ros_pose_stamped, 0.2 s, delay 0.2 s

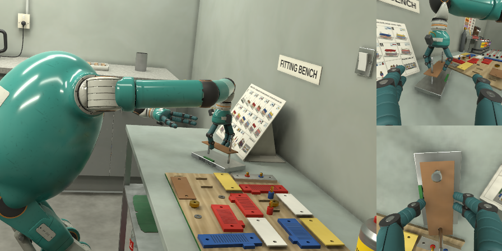R 635 -130 76, 0 0 -100, 100 9 0, 51, tips 0 -35 145, 12 34 146, -12 33 146. L 559 19 129, 42 -90 -9, -91 -42 0, 126, tips 0 75 145, 12 -74 147, -12 -74 147. Base. Camera -479 -1547 583, 54 80 -24, 84 -53 11
right_pose: {position: {x: 0.6351, y: -0.1302, z: 0.0758}, orientation: {x: 0.674, y: 0.738, z: -0.001, w: 0.001}}
right_gripper: {position: 0.0510}
right_thumb: {thumb_x: 0.0000, thumb_y: -0.0346, thumb_z: 0.1455}
right_index: {index_x: 0.0115, index_y: 0.0336, index_z: 0.1465}
right_middle: {middle_x: -0.0115, middle_y: 0.0334, middle_z: 0.1465}
left_pose: {position: {x: 0.5590, y: 0.0195, z: 0.1288}, orientation: {x: 0.620, y: -0.398, z: 0.570, w: 0.364}}
left_gripper: {position: 0.1261}
left_thumb: {thumb_x: 0.0000, thumb_y: 0.0751, thumb_z: 0.1455}
left_index: {index_x: 0.0115, index_y: -0.0741, index_z: 0.1465}
left_middle: {middle_x: -0.0115, middle_y: -0.0741, middle_z: 0.1465}
base: {forward: 0.0000, left: 0.0000, turn_left: 0.000}

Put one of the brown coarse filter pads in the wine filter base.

right_pose: {position: {x: 0.6361, y: -0.1305, z: 0.0644}, orientation: {x: 0.674, y: 0.738, z: -0.001, w: 0.001}}
right_gripper: {position: 0.0360}
right_thumb: {thumb_x: 0.0000, thumb_y: -0.0230, thumb_z: 0.1434}
right_index: {index_x: 0.0115, index_y: 0.0242, index_z: 0.1447}
right_middle: {middle_x: -0.0115, middle_y: 0.0240, middle_z: 0.1447}
left_pose: {position: {x: 0.5590, y: 0.0194, z: 0.1288}, orientation: {x: 0.620, y: -0.398, z: 0.570, w: 0.364}}
base: {forward: -0.0001, left: 0.0000, turn_left: 0.000}
